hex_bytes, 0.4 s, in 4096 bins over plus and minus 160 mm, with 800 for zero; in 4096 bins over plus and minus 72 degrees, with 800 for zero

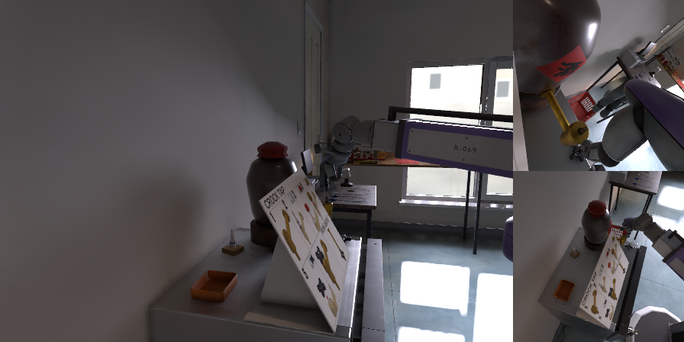R 226 265 1177, 0 100 0, -17 0 98, 46, tips 15 17 122, 24 78 123, 6 78 123, -9 32 78, -18 32 70. Base. Camera 1324, 0 16 99, 100 2 0

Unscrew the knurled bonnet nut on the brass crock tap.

8148029F88008008008ED7FF8368008017D28008007D9800800800800800800800800800800
